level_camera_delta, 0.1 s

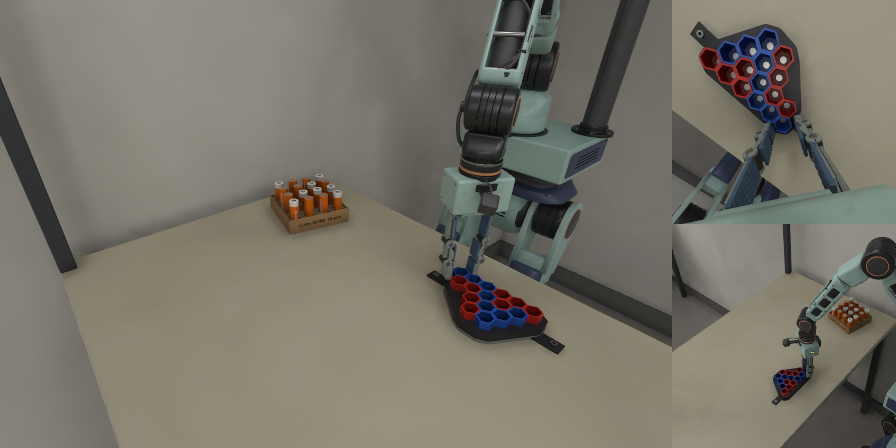R 226 418 578, -1 100 0, -99 -1 -15, 36. Base. Camera 462, 0 50 87, 100 0 0

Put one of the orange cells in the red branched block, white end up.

R500487500 B500500500
